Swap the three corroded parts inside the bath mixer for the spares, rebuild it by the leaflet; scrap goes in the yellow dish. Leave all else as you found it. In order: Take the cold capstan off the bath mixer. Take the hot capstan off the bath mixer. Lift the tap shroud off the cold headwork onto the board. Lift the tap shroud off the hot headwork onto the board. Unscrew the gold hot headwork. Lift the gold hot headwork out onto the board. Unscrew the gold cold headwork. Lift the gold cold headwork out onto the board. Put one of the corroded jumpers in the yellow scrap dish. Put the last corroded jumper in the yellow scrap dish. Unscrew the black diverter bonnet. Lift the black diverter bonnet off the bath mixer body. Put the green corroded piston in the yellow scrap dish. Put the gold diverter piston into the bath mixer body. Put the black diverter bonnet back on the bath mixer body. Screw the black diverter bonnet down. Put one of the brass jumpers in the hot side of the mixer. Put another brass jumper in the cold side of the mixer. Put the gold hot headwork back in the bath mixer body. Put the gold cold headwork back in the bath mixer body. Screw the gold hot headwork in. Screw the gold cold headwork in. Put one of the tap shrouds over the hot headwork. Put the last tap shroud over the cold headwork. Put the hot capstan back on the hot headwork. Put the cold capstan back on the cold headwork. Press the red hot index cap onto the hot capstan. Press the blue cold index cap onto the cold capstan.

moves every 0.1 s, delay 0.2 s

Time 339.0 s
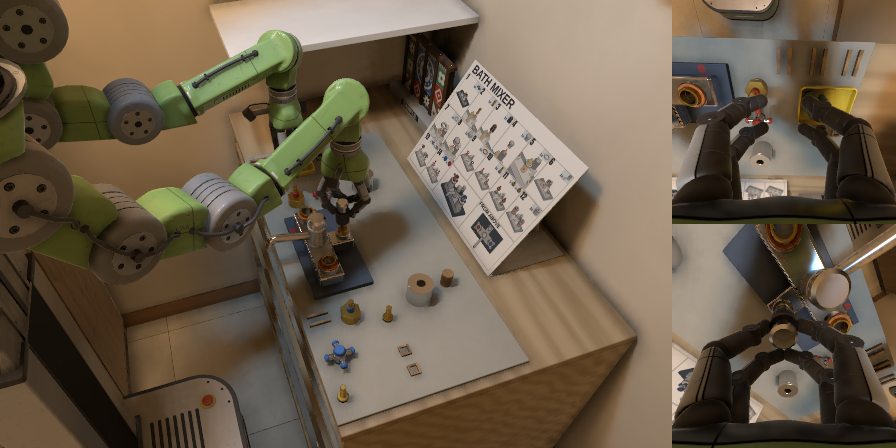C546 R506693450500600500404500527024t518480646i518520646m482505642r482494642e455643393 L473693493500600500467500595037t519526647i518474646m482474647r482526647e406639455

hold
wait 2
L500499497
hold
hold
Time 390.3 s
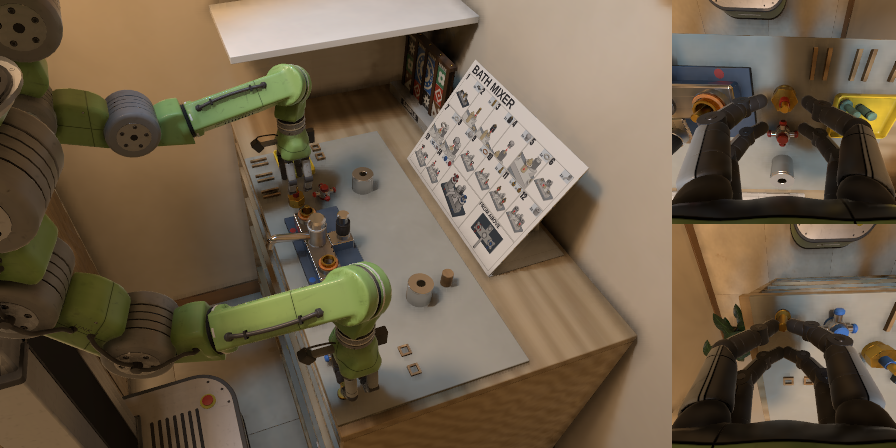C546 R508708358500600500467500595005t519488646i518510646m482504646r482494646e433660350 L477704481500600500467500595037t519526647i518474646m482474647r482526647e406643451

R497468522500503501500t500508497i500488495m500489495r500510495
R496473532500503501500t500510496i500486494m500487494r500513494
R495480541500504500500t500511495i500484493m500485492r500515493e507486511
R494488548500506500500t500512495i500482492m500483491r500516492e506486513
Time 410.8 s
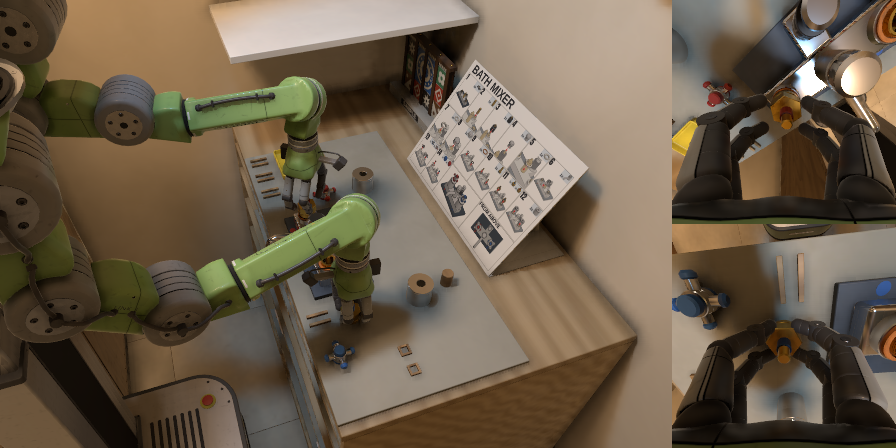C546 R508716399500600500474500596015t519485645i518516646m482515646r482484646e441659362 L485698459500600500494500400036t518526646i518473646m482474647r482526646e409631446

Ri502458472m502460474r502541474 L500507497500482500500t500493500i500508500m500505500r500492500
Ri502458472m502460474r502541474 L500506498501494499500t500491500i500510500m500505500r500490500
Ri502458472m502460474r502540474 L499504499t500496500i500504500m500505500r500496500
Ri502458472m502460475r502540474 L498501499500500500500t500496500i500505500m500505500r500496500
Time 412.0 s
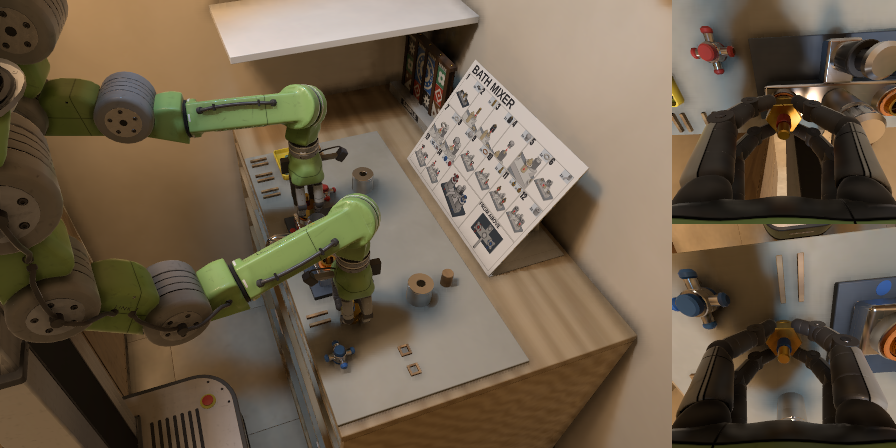C546 R509716399500600500474500597015t519485645i518516646m482515646r482484646e441658362 L485701458500600500520500402016t519515645i518483646m482484645r482517646e409633446

Ri502458472m502460475r502541474 L499499499500556500500t499487494i500523490m500519492r500478490
Ri502458472m502460474r502541474 L499499500500558500500t499485493i500525488m500522490r500475488
Ri502458472m502460474r502541474 L499499500500559500500t500482492i500528486m500525488r500472486
Ri502458472m502460474r502541474 L499499500500559500500t500481491i500529485m500526487r500471485
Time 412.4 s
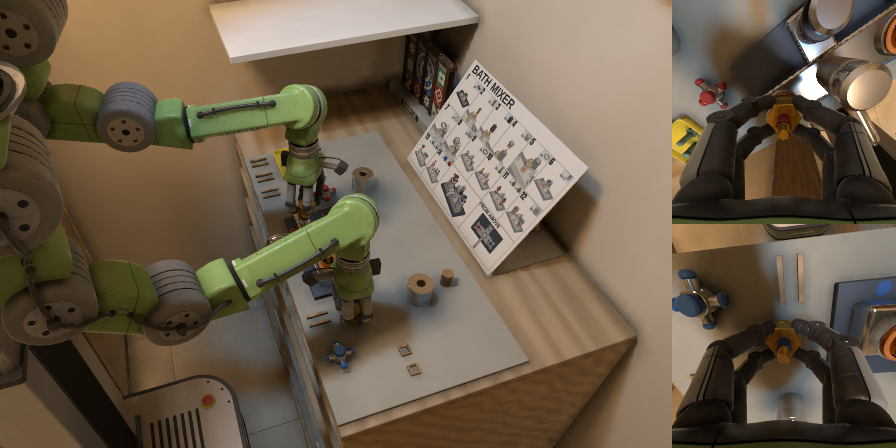C546 R509716399500600500474500597015t519485645i518516646m482515646r482484646e441658362 L485701458500600500451500413016t519515645i518483646m482484645r482517646e409637446

Ri502458472m502460474r502540474 L499499500499559500500
Ri502458472m502460474r502540474 L500499500499559500500t499482492m500525488r500472486
Ri502458472m502460474r502540474 L500499500500559500500i500528486
Ri502458472m502460474r502541474 L499499499500559500500
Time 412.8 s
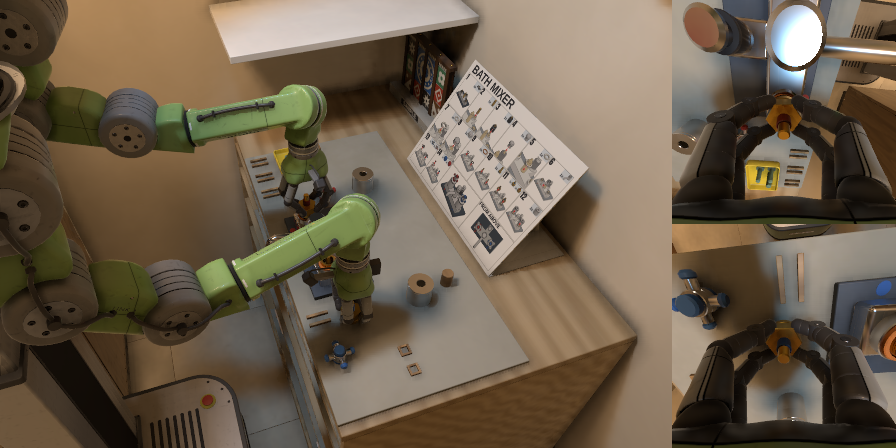C546 R508716399500600500474500596015t519485645i518516646m482515646r482484646e441658362 L485701458500600500402500481016t519515645i518483646m482484645r482517646e409640446

Ri502458472m502460474r502541474 L499499499500559500500t499483492m500524489
Ri502457472m502460474r502541474 L499499499500560500500
Ri502458472m502460474r502541474 L499499499500560500500i500527487m500523489r500473487
Ri502458472m502460474r502541474 L499499499500559500500
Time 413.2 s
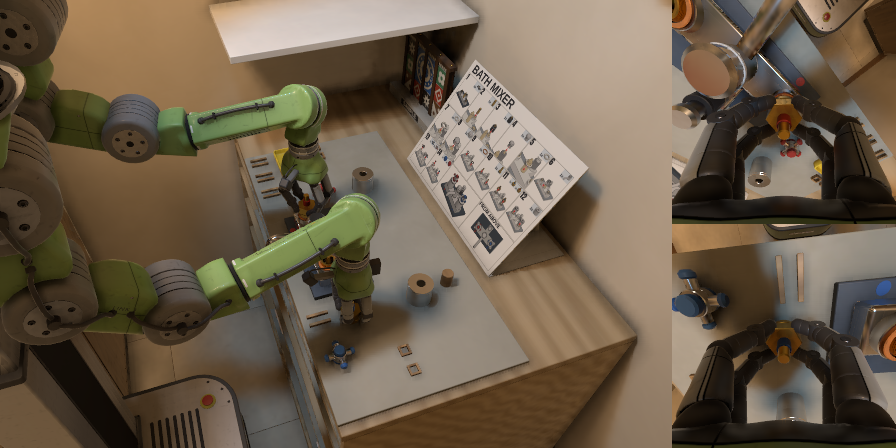C546 R509716399500600500474500596015t519485645i518516646m482515646r482484646e441658362 L485702458500600500422500563016t519515645i518483646m482484645r482517646e409643446

Rt499527486i502458472m502460474r502540474 L499499499500559500500
R499499499i502458472m502460474r502540474 L499499499500559500500
Ri502458472m502460474r502540474 L499499499500559500500
Ri502458472m502460474r502540474 L499499499500559500500
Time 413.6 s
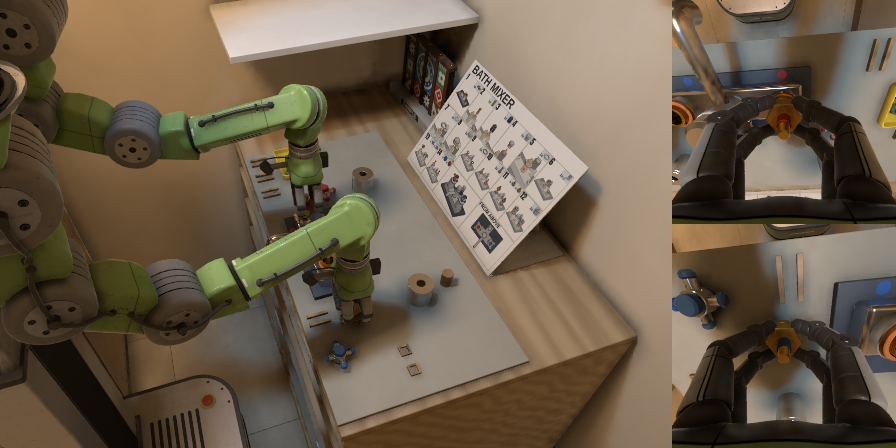C546 R508716399500600500474500596015t519485646i518516646m482515646r482484646e441658362 L485702458500600500499500600016t519515645i518483646m482484645r482517646e409646446

Ri502458473m502460475r502540475 L499499499500560500500
Ri502458473m502460475r502540475 L499499499500559500500
Ri502459473m502461475r502540475 L499499499500559500500
Ri502459473m502461475r502540475 L499499499500559500500
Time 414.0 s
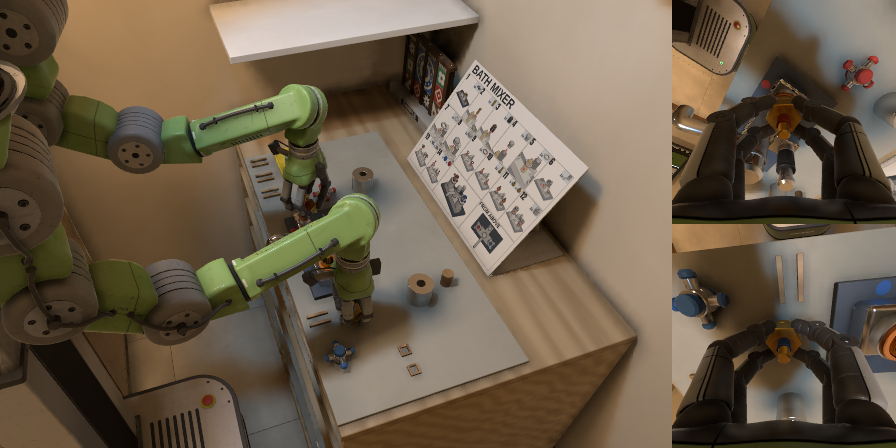C546 R509716399500600500474500596015t519485646i518516646m482515646r482484646e441658362 L485702458500600500576500565016t519515645i518483646m482484645r482517646e410650446

Ri502459473m502461475r502539475 L499499499500553500500t500491497i500514495m500512496r500486495
Ri502459473m502461475r502539475 L499499499500541500500t500501500i500501500m500501500r500499500
Rt498526486i502459473m502461475r502539475 L499499499500526500500i500499500m500499500r500501500
Ri502459473m502461475r502540475 L499500500500512500500t500502500i500499500m500499500r500501500
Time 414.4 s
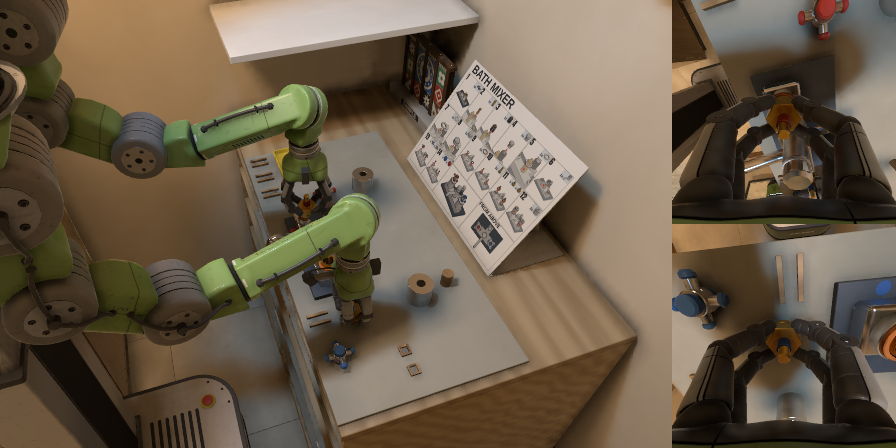C546 R509716399500600500474500597015t519485646i518516646m482515646r482484646e441658362 L485702458500600500600500491017t519516646i518483646m482484646r482517646e410652446

Ri502458473m502461475r502540475 L499498500t500502500i500499500m500498500r500501500
Rt499527486i502458473m502460475r502540475 L499496500t500502500i500498500m500498500r500502500
Ri502458473m502460475r502540475 L499494500500493499500t500507500i500493500m500492500r500507500
Ri502458473m502460475r502540475 L498493501500481499500r500507500
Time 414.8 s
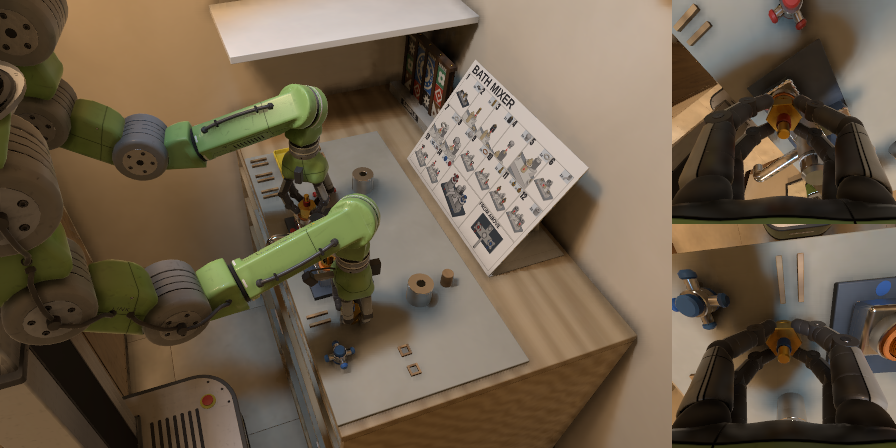C546 R508716399500600500474500597015t518485646i518516646m482515646r482484646e441658362 L485701458499600500597500474022t519518646i518480647m482481646r482520646e410652446

Ri502459473m502460475r502540475 L498494502500467500500t500506501r500505500
Ri502459473m502461475r502540475 L498495502500453500500m500498501
Ri502459473m502461475r502540475 L499497501500444500500
Ri502459473m502461475r502539475 L498499500500441500500
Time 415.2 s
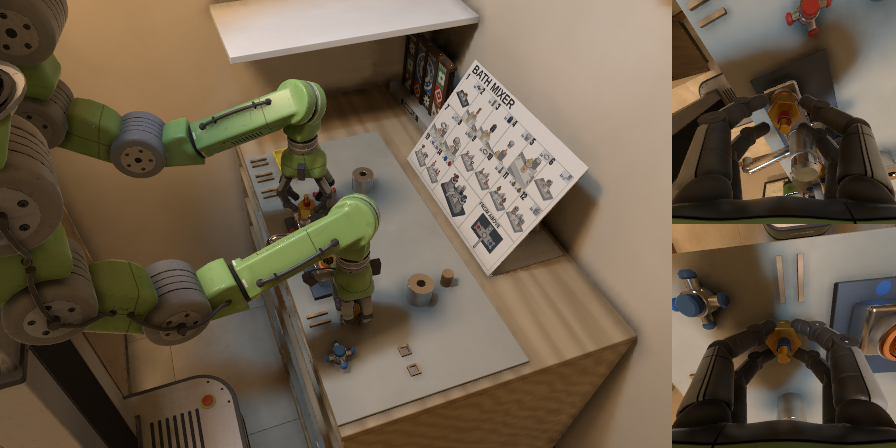C546 R508716399500600500474500596015t519485646i518516646m482515646r482484646e441658362 L485699459500600500600500509035t519525646i518474647m482474646r482526647e410650446

Ri502459473m502461475r502539475 L499499500500441500500
Ri502459473m502461475r502539475 L499499500500441500500
Ri502459473m502461475r502540475 L499499500500441500500
Ri502459473m502461475r502540475 L499500500500441500500
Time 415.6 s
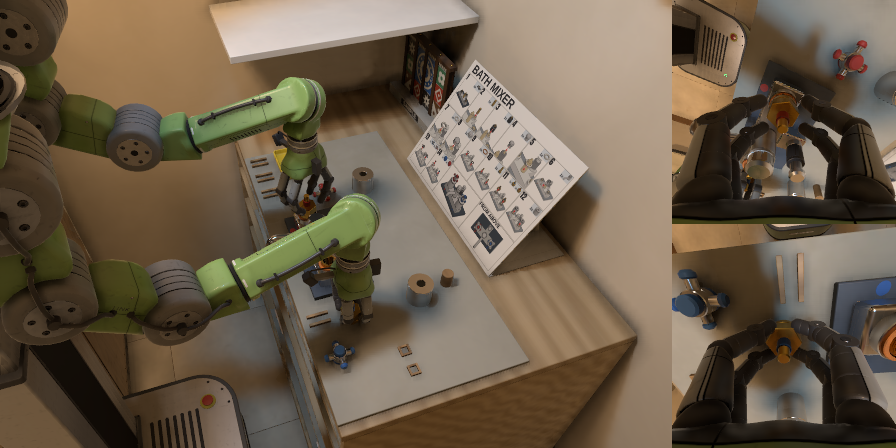C546 R509716399500600500474500596015t519485646i518516646m482515646r482484646e441658362 L485698459500600500548500588037t519526647i518473647m482474647r482526646e409645446

Ri502459473m502461475r502540475 L499500499500441500500
Ri502459473m502461475r502539475 L499499500500441500500
Ri502459473m502461475r502539475 L499499499500441500500
Ri502459473m502461475r502539475 L499499500500441500500
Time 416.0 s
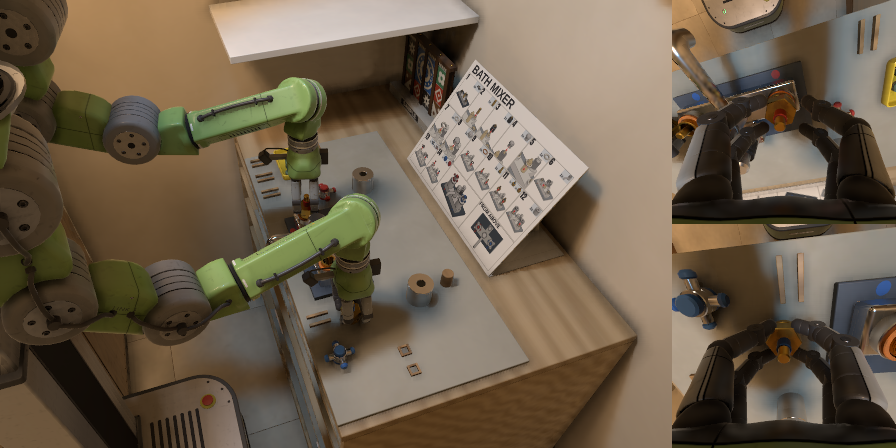C546 R509716399500600500474500596015t519485646i518516646m482515646r482484646e441658362 L485699459500600500474500597037t519526647i518473647m482474647r482526646e409641446

Ri502459473m502461475r502540475 L499499500500441499500
Ri502459473m502461475r502540475 L499499500500441499500
Ri502459473m502461475r502540475 L499499499500441500500
Ri502459473m502461475r502539475 L499499499500441500500
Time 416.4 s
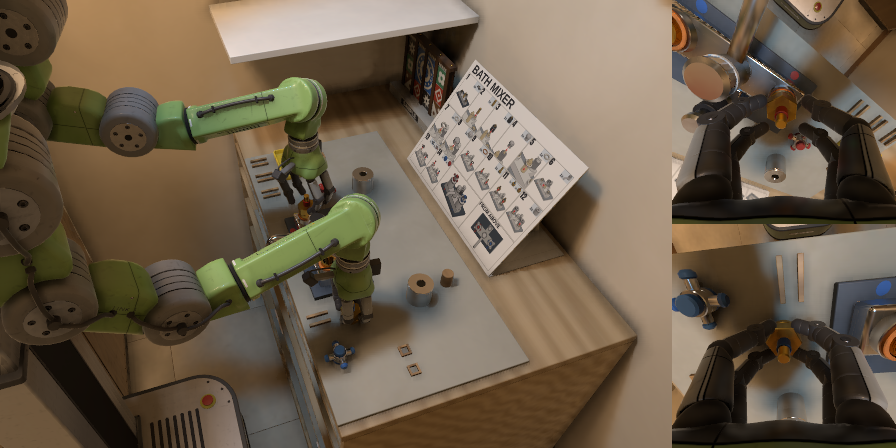C546 R509716399500600500474500596015t519485646i518516646m482515646r482484646e441658362 L485699459500600500409500543037t519526647i518473647m482474647r482526646e409637446

Ri502459473m502461475r502539475 L499499500500441500500
Ri502459473m502461475r502539475 L499499500500441500500
Ri502459473m502461475r502540475 L499499500500441499500
Ri502459473m502461475r502540475 L499500499500441499500
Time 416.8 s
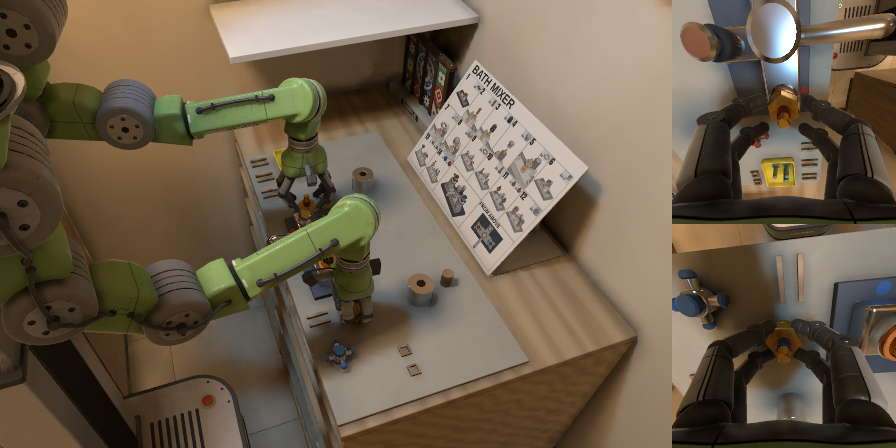C546 R508716399500600500474500596015t519485646i518516646m482515646r482484646e441658362 L485699459499600500409499458037t519526647i518473647m482474647r482526646e409633446

Ri502459473m502461475r502540475 L498500499500440500500
Ri502459473m502461475r502539475 L498499500500441500500
Ri502459473m502461475r502539475 L500500499500448500500
Ri502459473m502461475r502539475 L500503498500459500500
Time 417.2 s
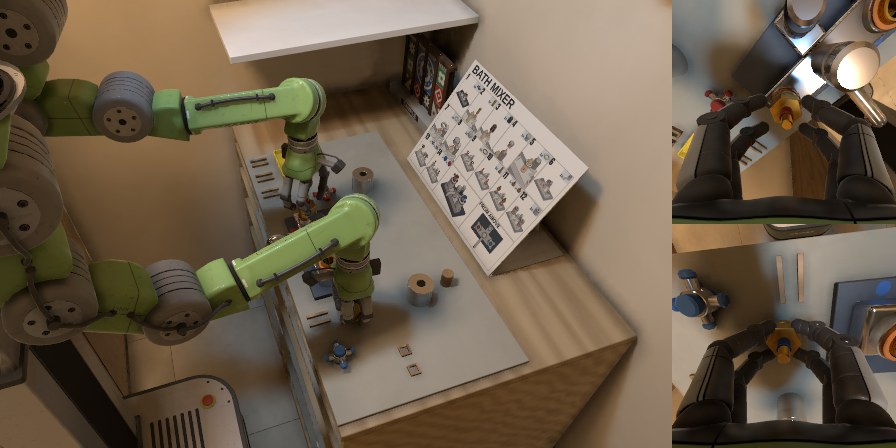C546 R509716399500600500474500596015t519485646i518516646m482515646r482484646e441658362 L485698459500600500485500401037t519526647i518473647m482474647r482526646e409630446

Ri502459473m502461475r502540475 L500506497500474500500t499494500i500506500m500506500r500495500
Ri502459473m502461475r502540475 L499507498500488500500i500511500r500490500
Ri502459473m502461475r502540475 L499505498t500494500i500505500m500506500r500494500
Ri502459473m502461475r502539475 L499502499t500494500i500505500m500506500r500495500
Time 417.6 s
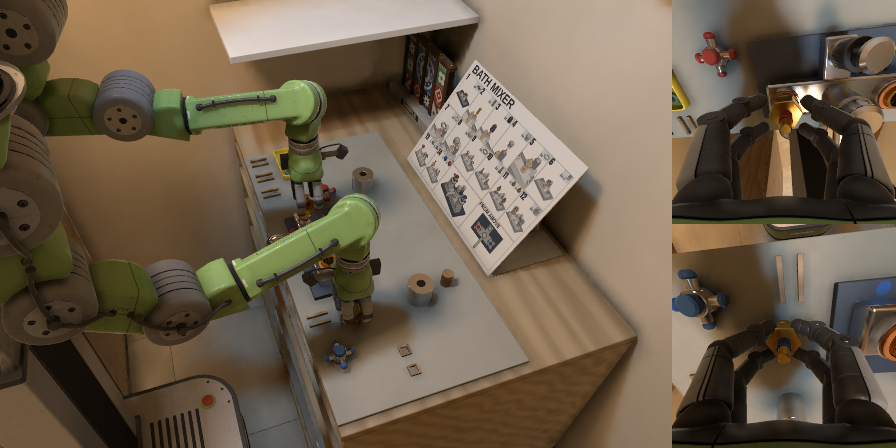C546 R509716399500600500474500596015t519485646i518516646m482515646r482484646e441658362 L485701458500600500526500403031t518523647i518476647m482477647r482524647e409630446

Ri502459473m502461475r502539475 Lt500496498i500505498m500506498r500495498
Ri502459473m502461475r502539475 Lt500488495i500520492m500519492r500481493
Ri502459473m502461475r502539475 Lt500482491i500529486m500527486r500472486
Ri502459473m502461475r502540475e501499500 L499499500501507500500t500480490i500531484m500529485r500469484e500506500
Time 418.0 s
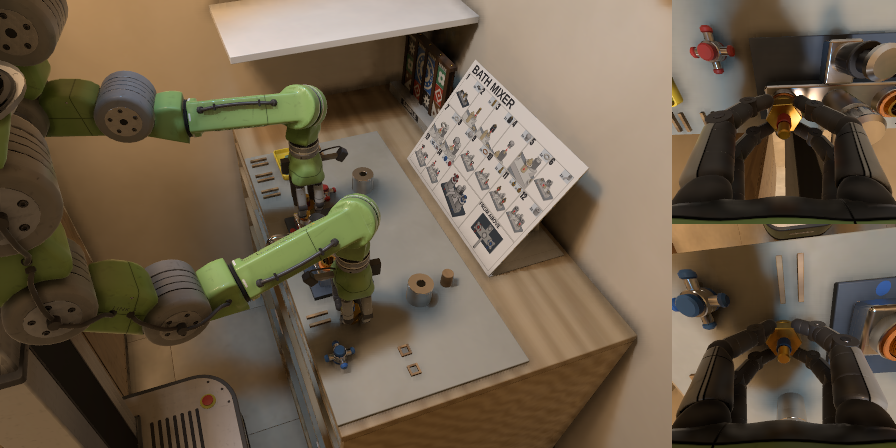C546 R509716399500600500474500596015t519485646i518516646m482515646r482484646e441658362 L485702458500600500527500404020t518517646i518482646m482483646r482519646e409630446

Ri502459473m502461475r502540475e501498500 L499499499501518500500t500479489i500533482m500530483r500467482e500515500
Ri502459473m502461475r502540475 L499498499500533500500t500478489i500533481m500531483r500466481
Ri502459473m502461475r502539475 L499498500500548500500i500535480m500532482r500465481
Ri502459473m502461475r502539475 L499498500500556500500t499477489i500536479m500533481r500464480
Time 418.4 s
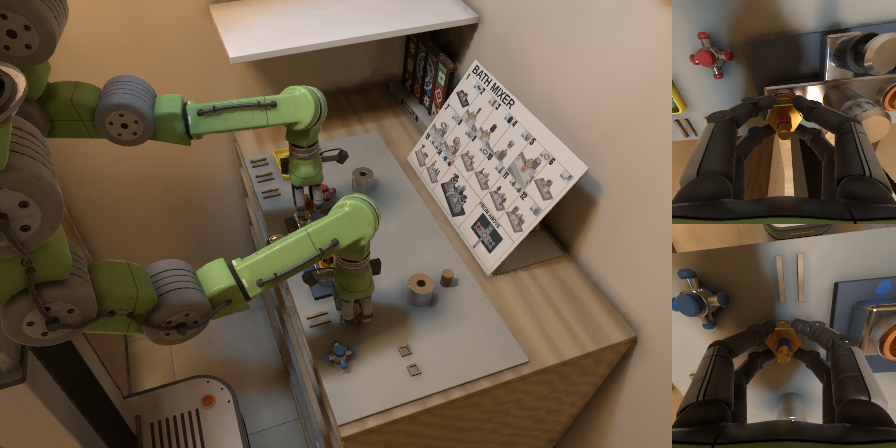C546 R509716399500600500474500597015t519485646i518516646m482515646r482484646e441658362 L485702458500600500509500400016t519515645i518483646m482485645r482517645e409635446

Ri502459473m503461475r502539475 L499498499500558500500t499477488r500464479
Ri502459473m503461475r502539475 L499498500499559500500
Ri502459473m503461475r502540475 L499498500499560500500
Ri502459473m503461475r503540475 L499498500500560500500
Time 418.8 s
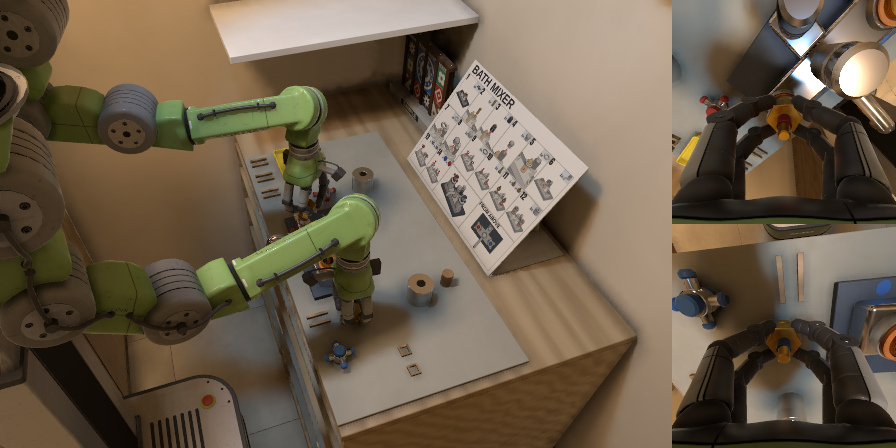C546 R509716399500600500474500597015t519485646i518516646m482515646r482484646e441658362 L485702458500600500434500425015t519515645i518484645m482485645r482517645e409638446

Ri502459473m503461475r503540475 L499498500500559499500t499478489i500535480m500532482r500465480
Ri502459473m503461475r503539475 L499498500500559500500
Ri502459473m503461475r503539475 L499498500500559500500
Ri503459473m503461475r503539475 L499499500500559500500
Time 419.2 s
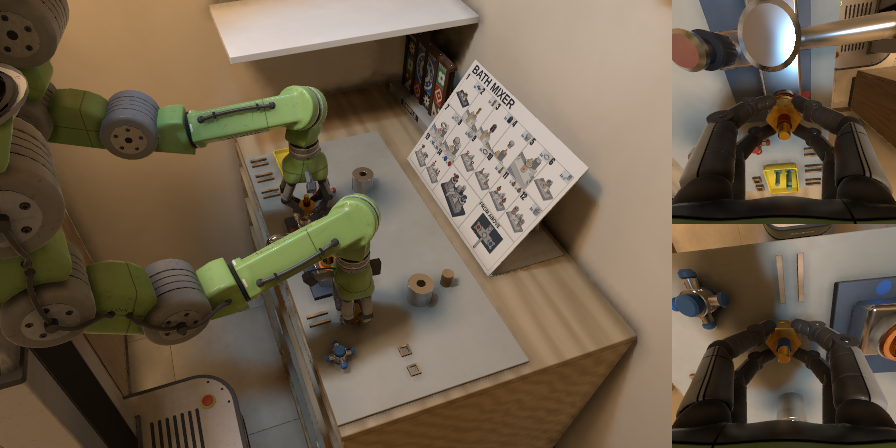C546 R509716399500600500474500597015t519485646i518516646m482515646r482484646e441658362 L485702458500600500400500503015t519515645i518484645m482485645r482517645e409641446

Ri503459473m503461475r503539475 L499498500500559500500
Ri503459473m503461475r503540475 L499498500500559500500
Ri503459473m503461475r503540475 L499499500500559500500
Ri503459473m503461475r503540475 L499498500500559500500
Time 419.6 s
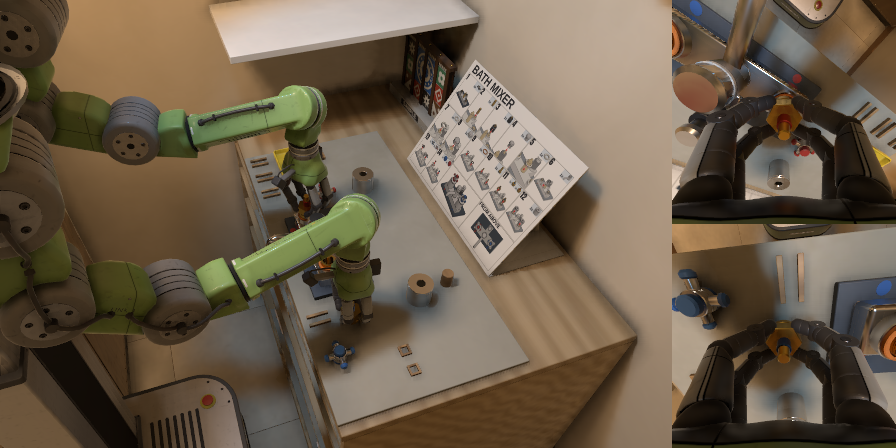C546 R509716399500600500474500597015t519485646i518516646m482515646r482484646e441658362 L485702458500600500438500578015t519515645i518484645m482485645r482517645e409644446

Ri503459473m503461475r503539475 L499498500500559500500
Ri503459473m503461475r503539475 L499498500500559500500
Ri503459473m503461475r503539475 L499498500500560500500
Ri503459473m503461475r503539475 L499498499500559500500
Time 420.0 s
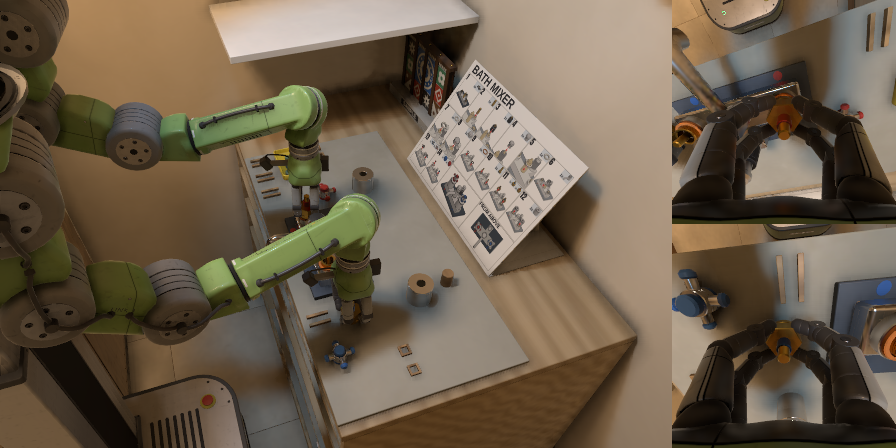C546 R509716399500600500474500596015t519485646i518516646m482515646r482484646e441658362 L485702458500600500520501598015t519515645i518484645m482485645r482517645e409647446

Ri503459473m503461475r503540475 L499498499500559500500
Ri503459473m503461475r503540475 L499498499500559499500
Ri503459473m503461475r503540475 L499498499500559499500
Ri503459473m503461475r503539475 L499498499500553500500t500489495i500519492m500517493r500481492
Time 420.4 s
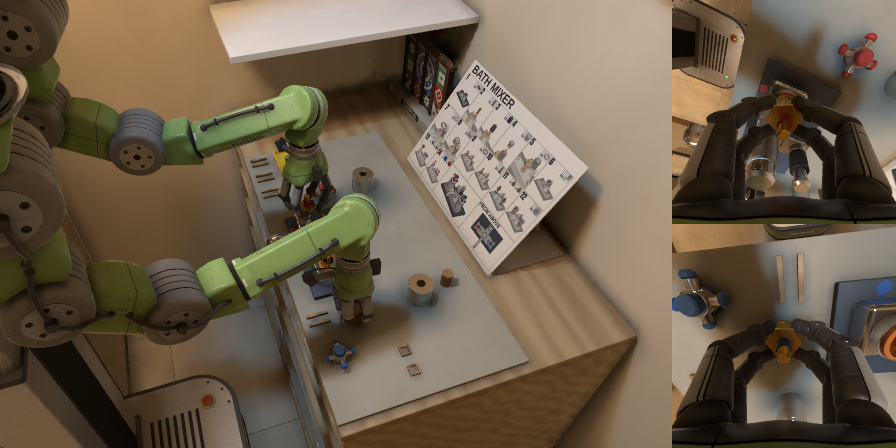C546 R509716399500600500474500596015t519485646i518516646m482515646r482484646e441658362 L485702458499600500588501547015t519515645i518484645m482485645r482517645e410651446

Ri503459473m503461475r503539475 L499498499500541500500t500499500i500501500m500501500r500499500
Ri503459473m503461475r503539475 L499499499500526500500t500501500i500499500m500499500r500501500
Ri503459473m503461475r503539475 L499499500500512500500t500502500i500499500m500499500r500501500
Ri503459473m503461475r503540475 L498498500i500499499m500499499r500501499
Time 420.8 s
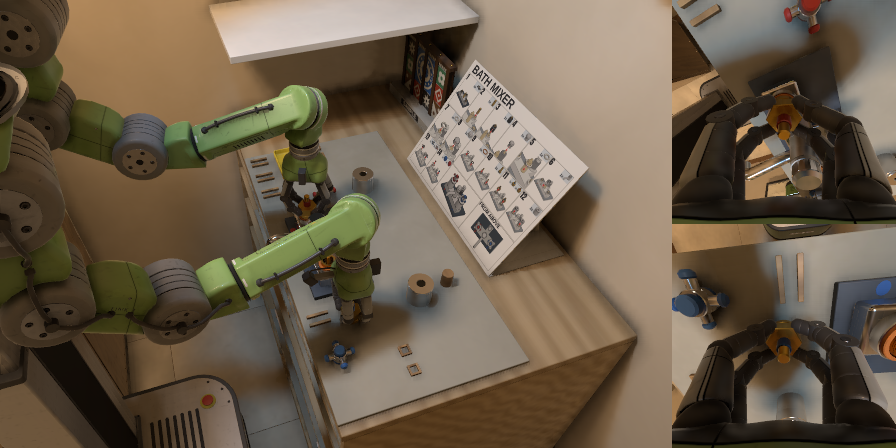C546 R509716399500600500474500596015t519485646i518516646m482515646r482484646e441658362 L485702458500600500597500477019t519516645i518481646m482483646r482519646e410653446

Ri503459473m503461475r503540475 L498496499t500502500i500499500m500498500r500502500
Ri503459473m503461475r503539475 L499494500500493500500t499507500i500494500m500492500r500506500
Ri503459473m503461475r503539475 L498493501500482500500t499509501m500492501r500506501
Ri503459473m503461475r503539475 L498493502500467500500t500506501
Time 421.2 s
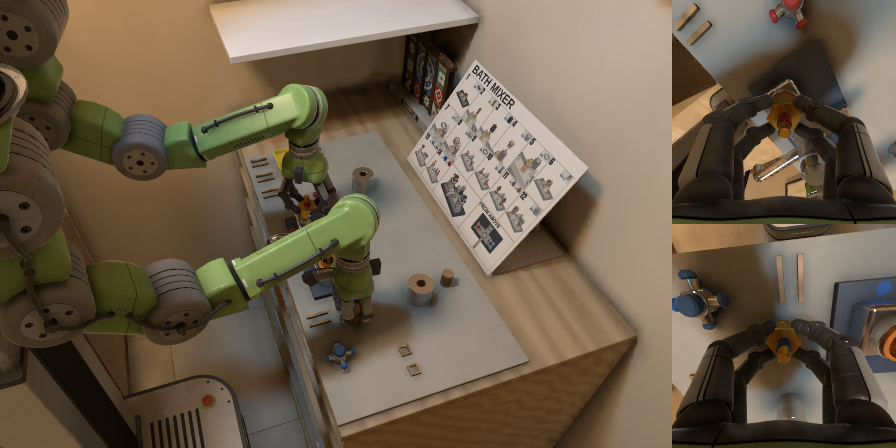C546 R508716399500600500474500597015t519485646i518516646m482515646r482484646e441658362 L485701458500600500597500475023t519519645i518480646m482482646r482521646e410652446

Ri503459473m503461475r503539475 L498496502500452500500t500502501
Ri503459473m503461475r503540475 L499498501501444500500i500499500
Ri503459473m503461475r503540475 L498499500501442500500
Ri503459473m503461475r503540475 L499499499500442500500
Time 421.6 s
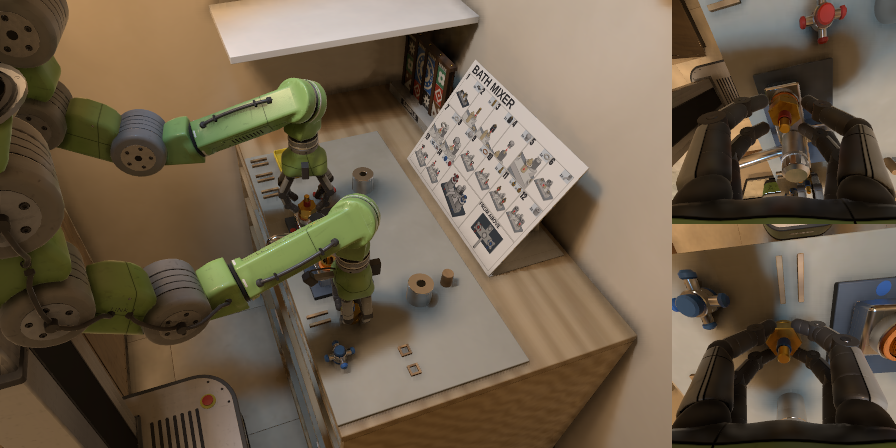C546 R508716399500600500474500597015t519485646i518516646m482515646r482484646e441658362 L485699459500600500591500541035t518526646i518475646m482474646r482526647e410649446

Ri503459473m503461475r503539475 L499499500500441500500
Ri503459473m503461475r503539475 L499499500500440500500
Rt498526486i503459473m503461475r503539475 L499499500500441500500
Ri503459473m503461475r503539475 L499499500500441500500
